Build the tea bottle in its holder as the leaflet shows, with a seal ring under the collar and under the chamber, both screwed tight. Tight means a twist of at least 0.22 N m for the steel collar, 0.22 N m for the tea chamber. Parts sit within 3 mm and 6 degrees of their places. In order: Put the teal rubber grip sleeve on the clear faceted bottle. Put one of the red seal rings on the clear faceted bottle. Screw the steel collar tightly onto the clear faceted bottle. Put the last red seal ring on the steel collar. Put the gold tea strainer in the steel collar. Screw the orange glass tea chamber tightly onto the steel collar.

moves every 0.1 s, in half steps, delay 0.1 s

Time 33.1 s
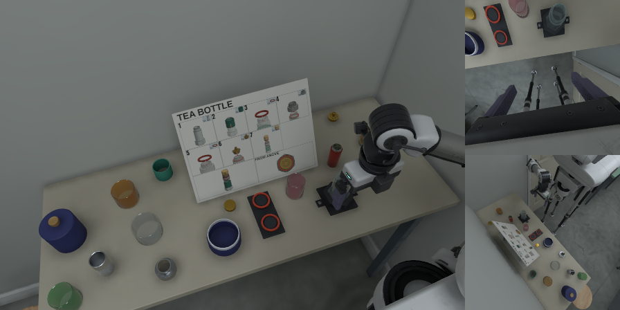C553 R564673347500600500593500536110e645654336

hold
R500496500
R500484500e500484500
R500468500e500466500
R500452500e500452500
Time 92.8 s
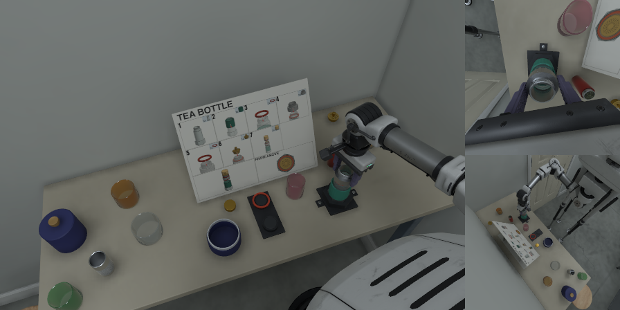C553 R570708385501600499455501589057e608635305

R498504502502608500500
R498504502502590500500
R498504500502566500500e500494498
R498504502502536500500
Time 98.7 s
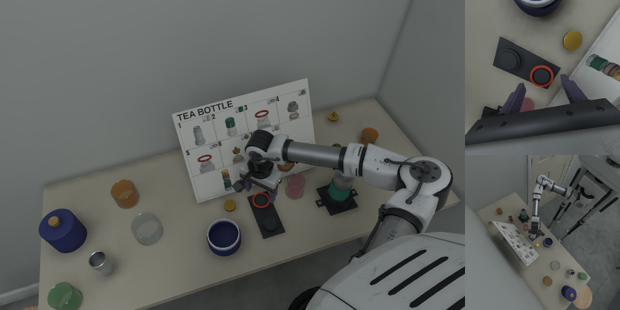C553 R511727383501600500415501553071e586647338

R500508500
hold
hold
hold
R502512498
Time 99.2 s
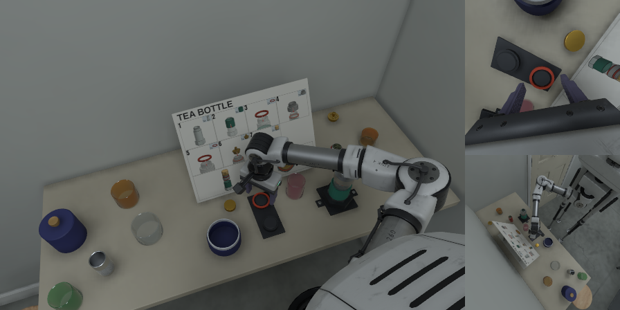C553 R511728383500600500416501554071e586648338

R504524498
R504532498
R504528500e502522500
R502516502
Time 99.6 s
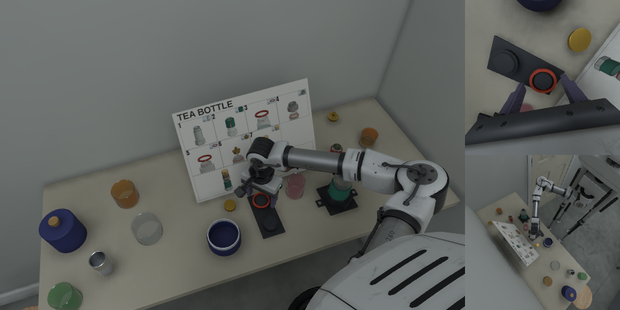C553 R511733382500600500416501554071e586650338

hold
R500502500
R500500500500500500479
R500500500
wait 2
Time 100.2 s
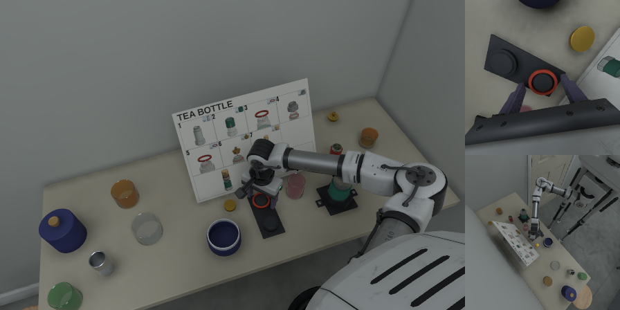C553 R511734383500600500416500554071e587652338

hold
hold
hold
R500492500
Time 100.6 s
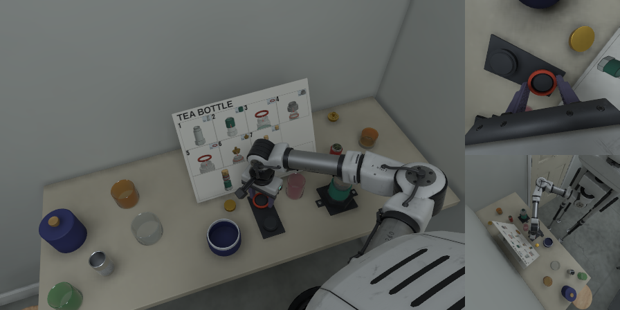C553 R511735383500600500416500554054e587652338

R500484500
R500470500
R498464500
R498474500
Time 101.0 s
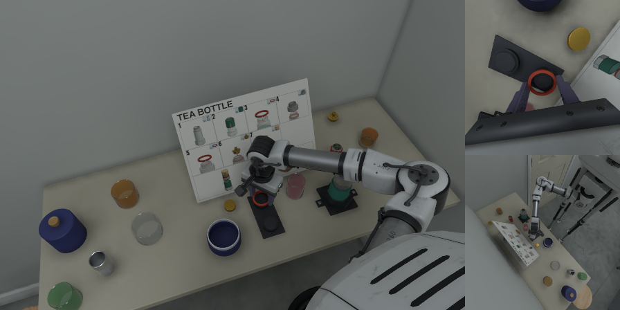C553 R511730383500600500416500554054e587651338

R500490500
hold
hold
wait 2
R504482500
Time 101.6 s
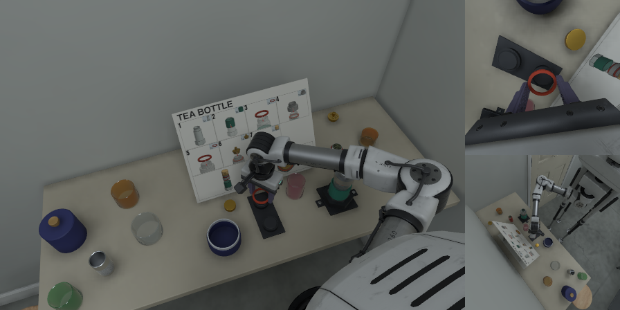C553 R511728383500600500416500554054e587649338

R512460499
R528436497
R544426498
R558424501
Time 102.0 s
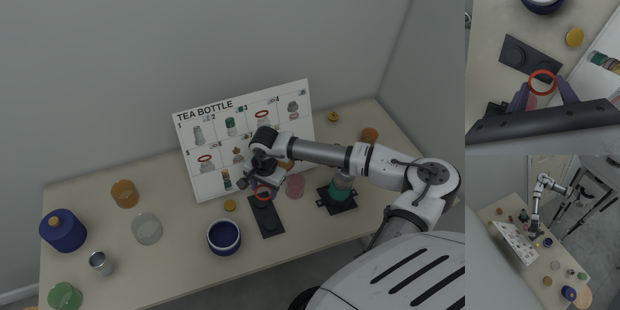C553 R514720382500600500416500554054e589645335

R568430503
R578440506
R584448508
R588454506
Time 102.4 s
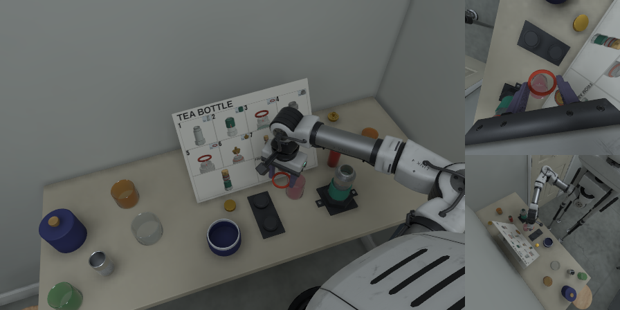C553 R526707383500600500416500554054e597637325

R590458504e535492446
R594460505
R594464505
R596472507
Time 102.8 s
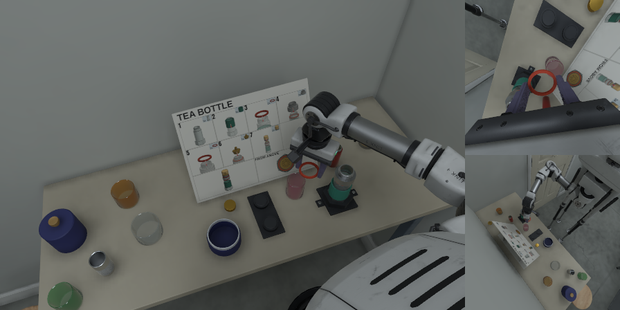C553 R544698384500600500416500553054e604635314

R592482508
R580496506
R564510503
R540522500
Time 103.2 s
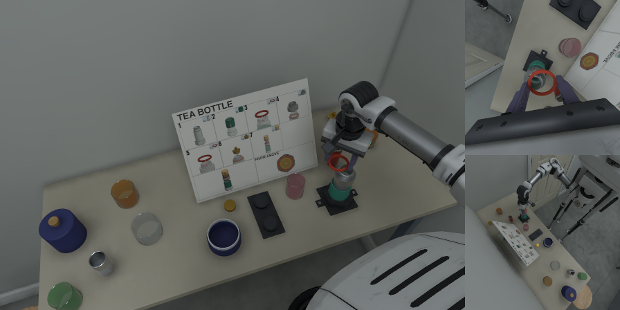C553 R563692385500600500416500554054e608634306

R518526501
R504524500
R500516502
R500508500
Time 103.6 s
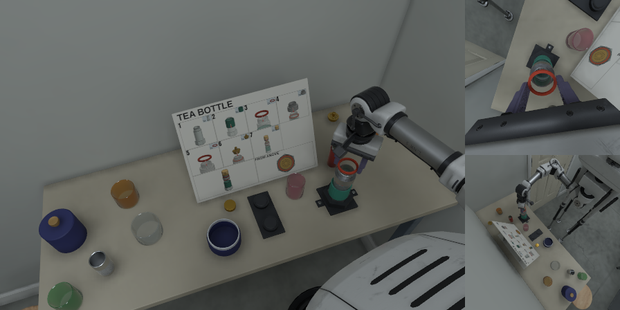C553 R571697386500600500416500554054e609636304

R502504500
hold
hold
hold
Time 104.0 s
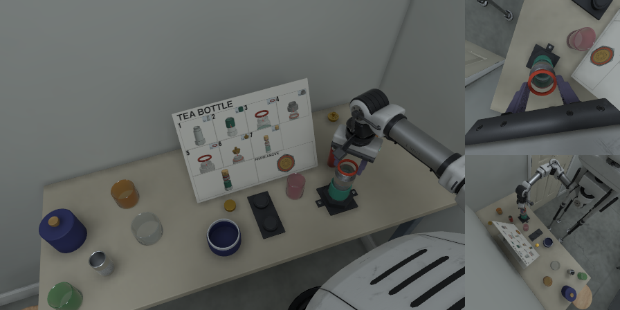C553 R571698386500600500416500554054e610637304

R500502500
R500506498
R500512498
R502516500
R502518500
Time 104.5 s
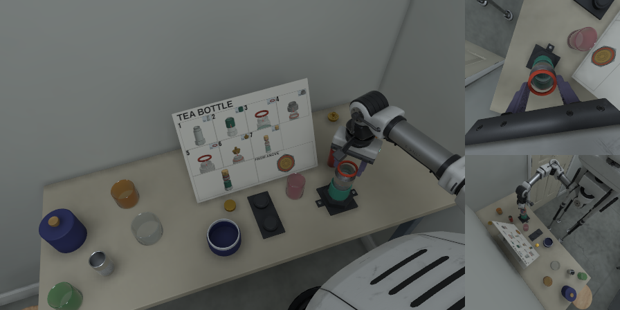C553 R571700385500600500416501554054e610638304

R502520500
R502524500
R498516502500500500500
hold
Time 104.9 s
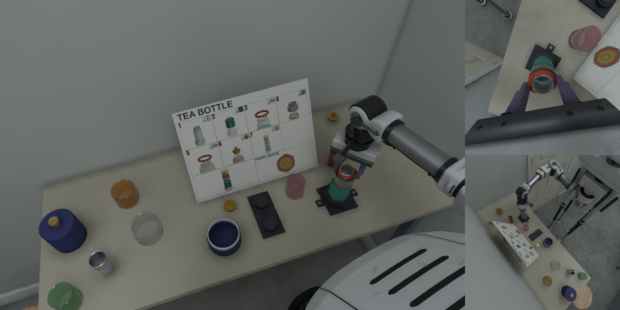C553 R571704386500600500416500554054e610639304

hold
R500502500
hold
R500502500500500500517
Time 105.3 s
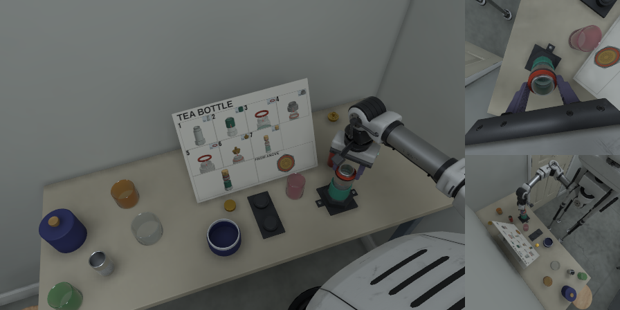C553 R571704386500600500416500554054e610640304

hold
hold
hold
hold
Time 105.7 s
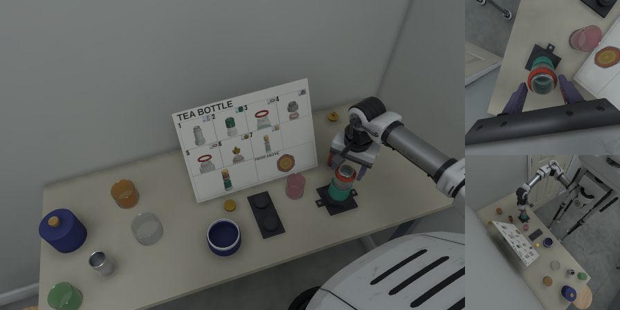C553 R571704386500600500416500554070e610640304

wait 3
R500486500
R500472498
R500458500
R498454502
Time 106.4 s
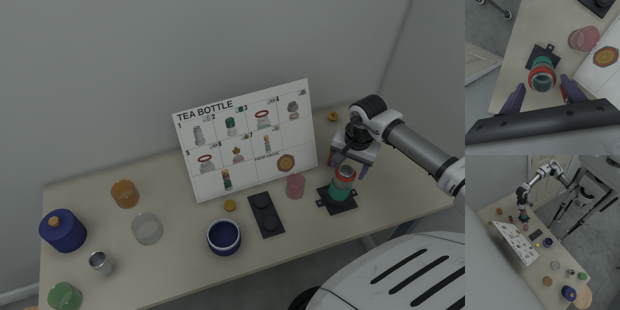C553 R571703386500600500416500554071e610638304

R498458502
R500468500
R502482500
hold
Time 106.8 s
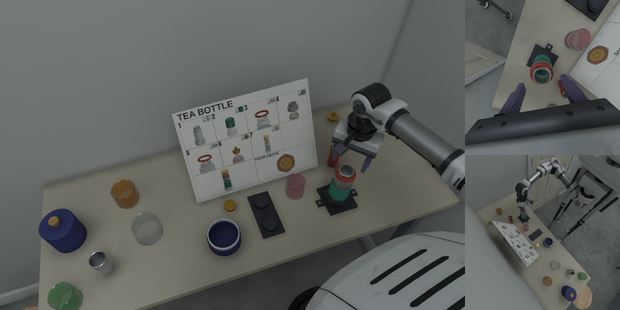C553 R571693386500600500416500554071e609634304

hold
hold
B502498500
B506491500
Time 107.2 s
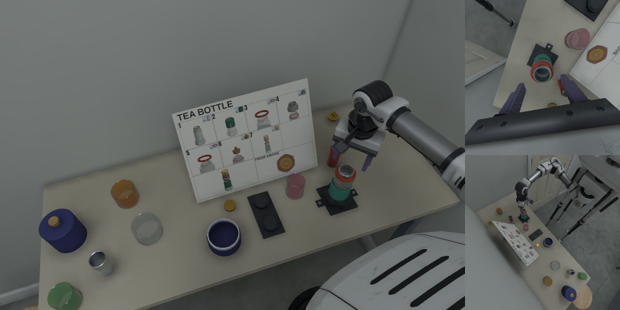C553 R571692386500600500416500554071e609634304

B512483500
B519474500
B524468500
B527463500
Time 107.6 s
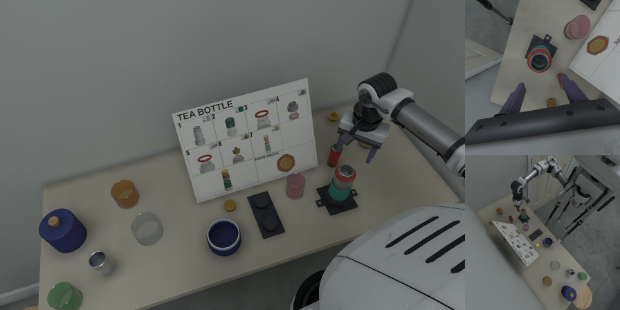C553 R576692394500600500416500554071e613634310

B528461500
B527462500
B524466500
B520472500
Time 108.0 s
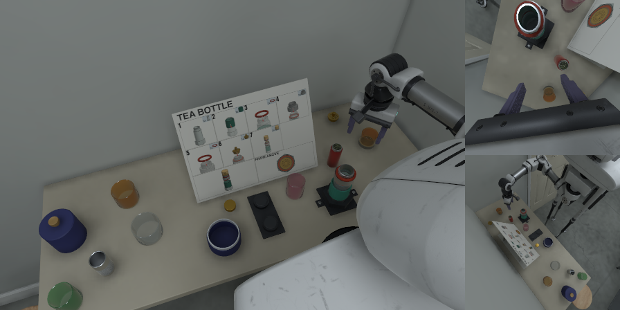C553 R587693410500600500416500554071e624634326

B515480500
B509489500
hold
hold
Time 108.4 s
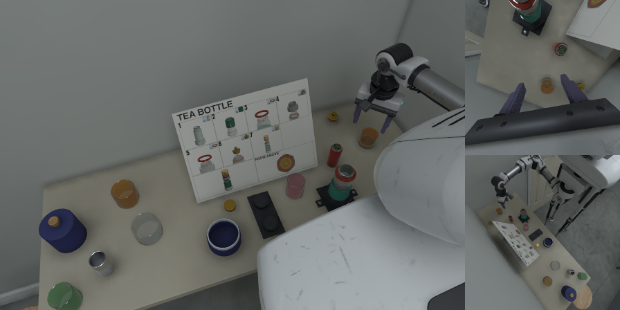C553 R592693418500600500416500554071e630634336

hold
hold
hold
hold
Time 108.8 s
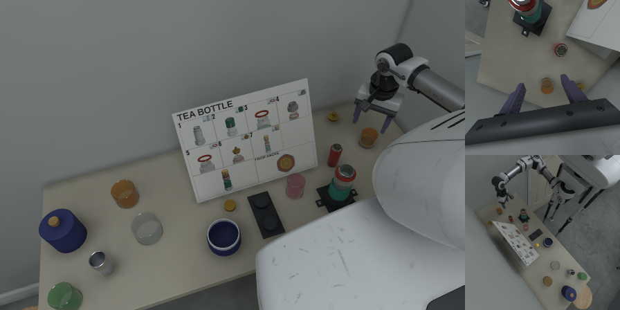C553 R591693418500600500416500554071e630634336

hold
R497506516498510502463
R494512532494522504500
R490516542494532506500
R490514544494536506500
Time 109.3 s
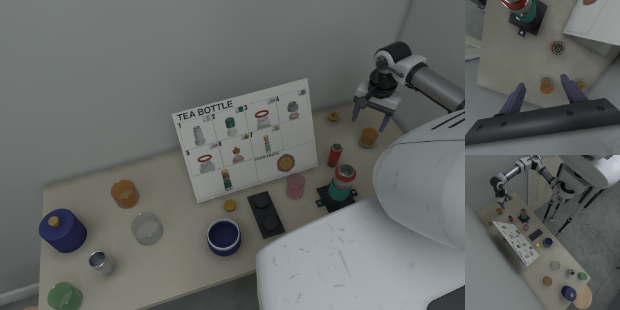C553 R591694421499600498420500560065e628635339

R492512544494538506500
R492514542496538506500
R492514542496538506500
R492514542496538506500
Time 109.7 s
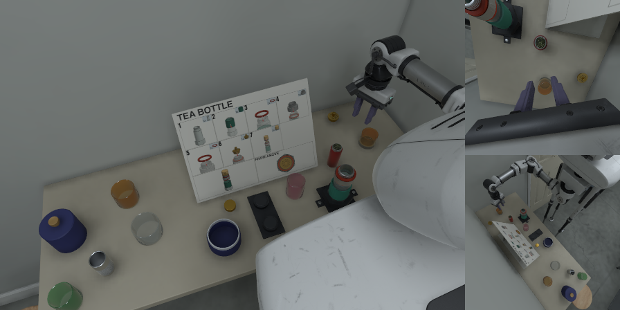C553 R589696430494600495438500579034e624637348

R490516544498538508500
R490516544498538508500
R490516546498540508500
R490516546498538506500
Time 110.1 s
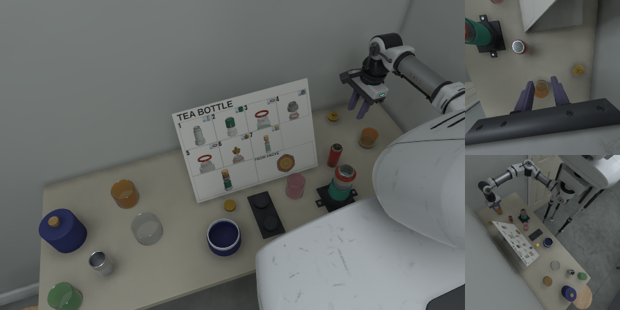C553 R587700439487599494462500593034e620640355

R492518546500538504500
R494518546500538502500
R494520544502538500500
R494520544502538500500
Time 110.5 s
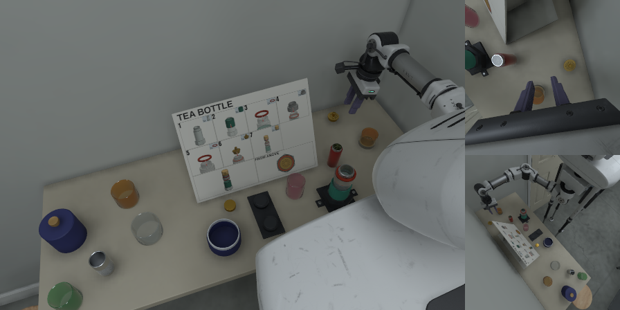C553 R586703448482598497490501599034e615643361

R494522544500538500500
R494522544500538500500
R492524542500538500500
R492526538502540498500
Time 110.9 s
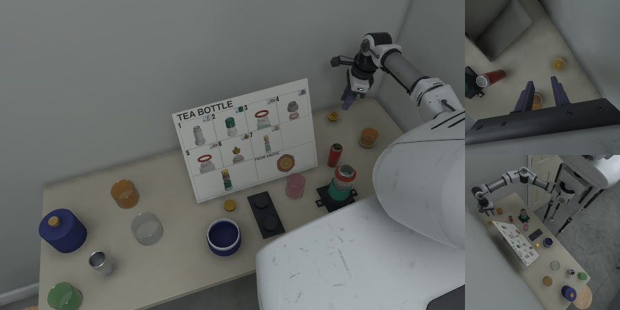C553 R584707456482598502514501599034e610645367

R494530538502540498500
R494532536502538500500
R496534534500538500500
R497534530500536500500
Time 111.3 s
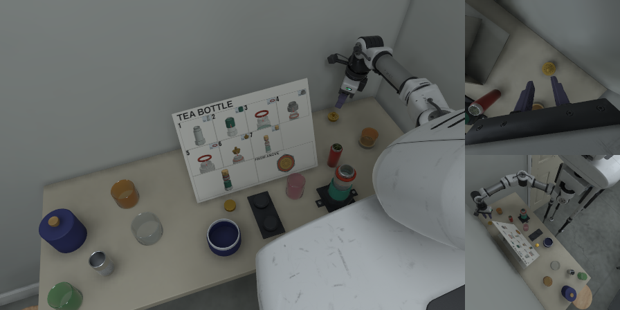C553 R583714465484598508544500590034e606648372

R497538522500534500500
R499542514502528500500
R500536508502516500500
R500526502
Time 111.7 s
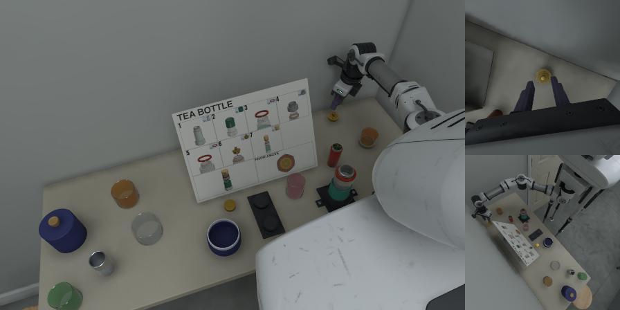C553 R582722470486598511564500576034e602652375

R500516502
R502508500
hold
hold
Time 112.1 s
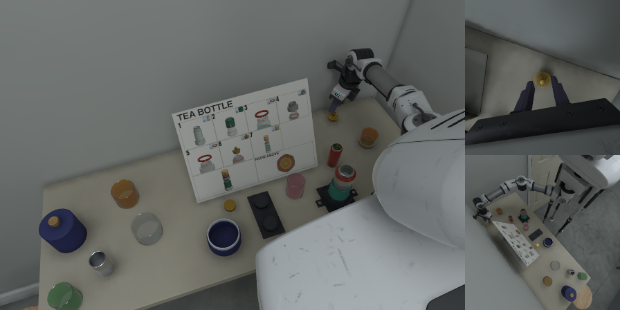C553 R582726471486598512566500575034e602654375

R500500500
hold
R498504500
R498516498
R498530498
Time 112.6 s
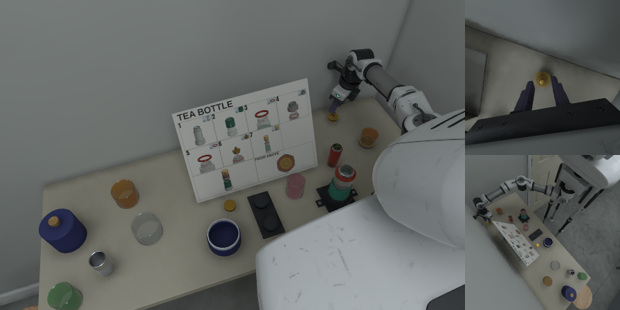C553 R582726470486598512566500575034e602654375

R498538498
R498536500
R500522500
hold
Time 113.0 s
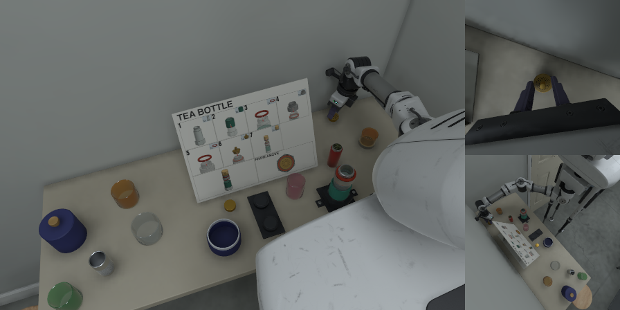C553 R582733470486598512566500575034e601658375

hold
R502500500500500500473
hold
R500500500
hold
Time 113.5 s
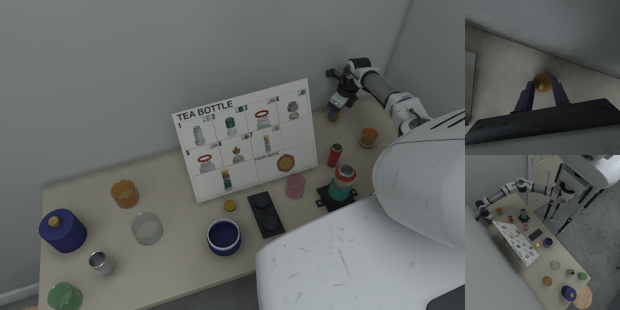C553 R582734470486598512566500575027e601658375

hold
hold
R500498500
R500488500500500500496
R500476500
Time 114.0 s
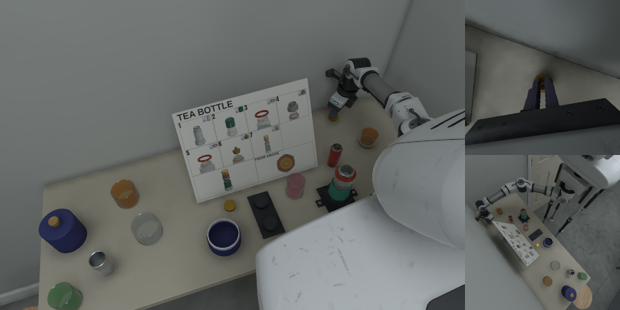C553 R582734470486598512566500575010e601658375

R500462500
R498456500
R498468500
hold
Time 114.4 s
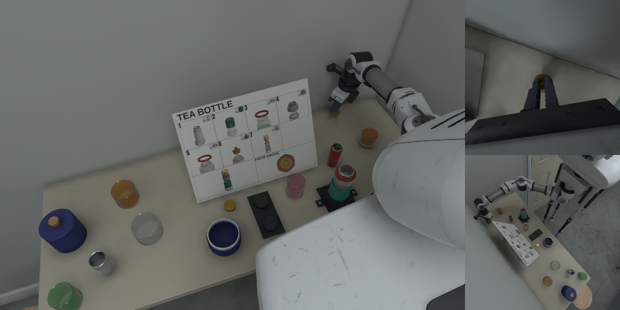C553 R582728470486598512566500575010e602654375

hold
hold
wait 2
R500482492500490500500
R497462478500476500500
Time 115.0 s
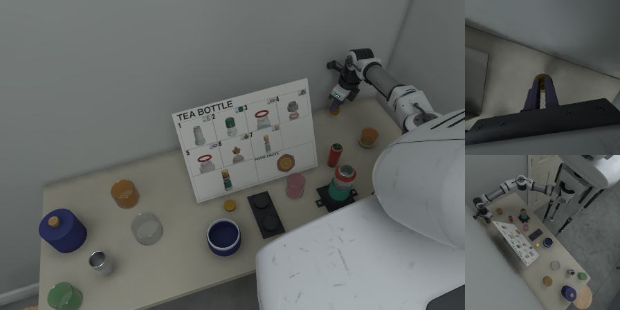C553 R582726470486598512566500575010e602654375

R492446454500466500500
R485442429498462500500
R484438411498460500500
R483438403498460500500e557462435
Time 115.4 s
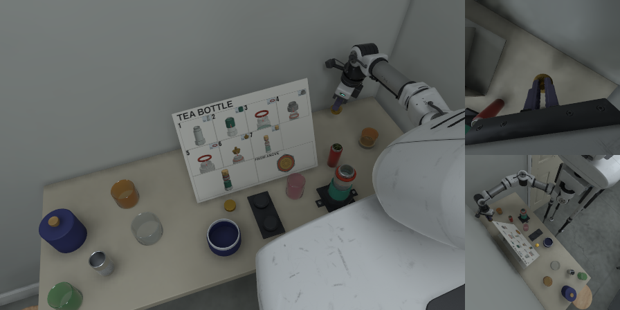C553 R580716461485598509549500587010e609647369

R483442395498460500500
R483444393498460502500
R487450389498458502500
R487452389498458502500
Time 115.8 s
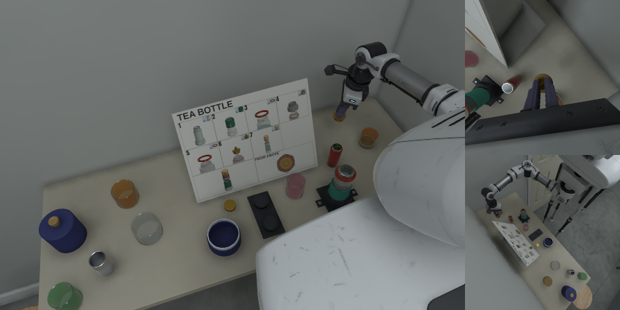C553 R577704440483598504522499598010e620639354

R489456389498460500500
R489456387498460500500
R487462385498458500500
R488468383498458502500e528492425
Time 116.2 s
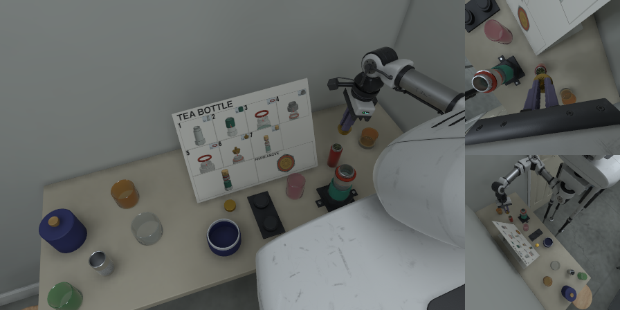C553 R574694418483599499493500600010e628633339

R485476389498460502500
R483484399498460500500
R482494413498458500500
R485506429498460502500
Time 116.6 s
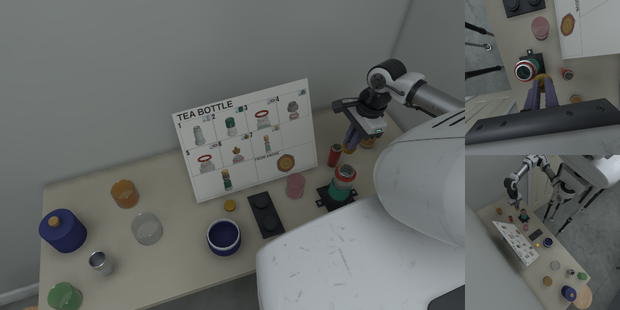C553 R572689395484599494465500594010e633631324

R492518454498464502500
R497524476500470500500
R498522494500482500500
R498516500
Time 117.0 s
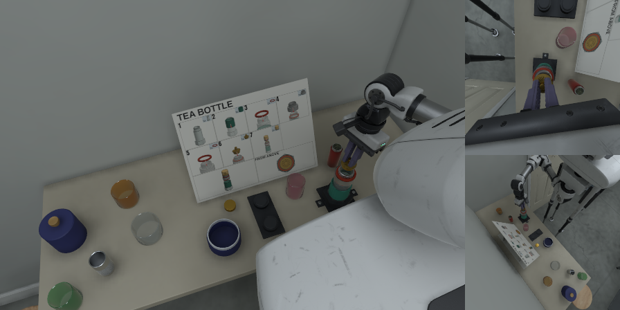C553 R570691385485598490444500583010e635634320

R498508502
hold
R500502502
hold
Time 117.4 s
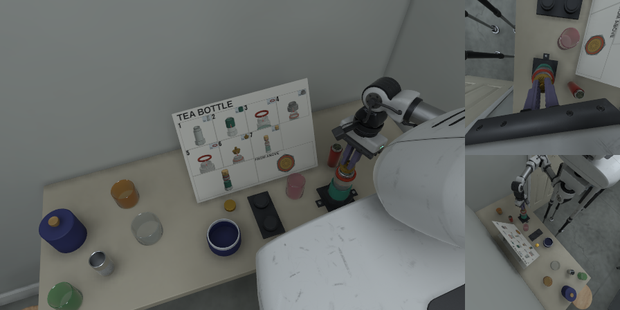C553 R569694384486598489439500580010e635635321

R500500500
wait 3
R502502500
R502506500
R502510500
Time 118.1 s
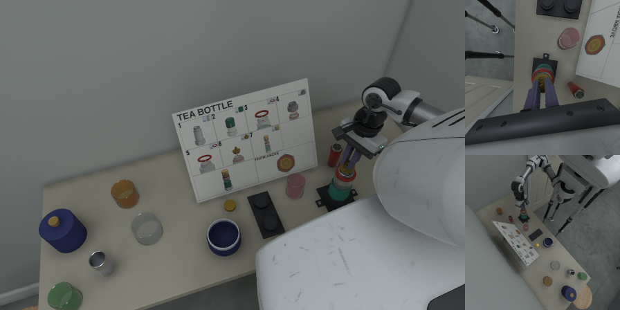C553 R569694384486598489440500580010e635635321

R500512502e502512502
R500512500
R500514500
R500512500
